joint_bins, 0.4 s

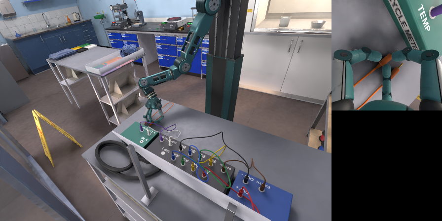R joints 20 24 63 39 -102 23, 555 -40 837, 48 22 -85, 61 -78 14, 24, tips 0 -20 136, 17 10 136, -18 10 136. Torso joints 752. Base. Camera 939 643 1503, -47 -64 -60, -74 66 -12

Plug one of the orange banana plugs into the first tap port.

124 124 132 116 137 127 41 128 128 128 128 128 128 128 128 128 128 128 128 128
